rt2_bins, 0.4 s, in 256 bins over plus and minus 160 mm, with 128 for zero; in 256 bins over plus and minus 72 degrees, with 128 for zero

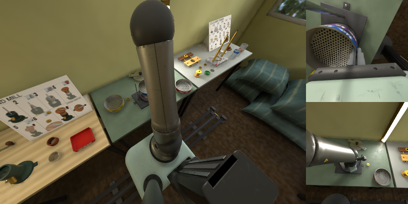R 385 -187 123, 0 0 -100, -94 -35 0, 3. Camera -10 110 731, 45 -31 -84, -57 -82 0

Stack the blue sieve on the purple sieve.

0 128 128 128 128 128 128 184
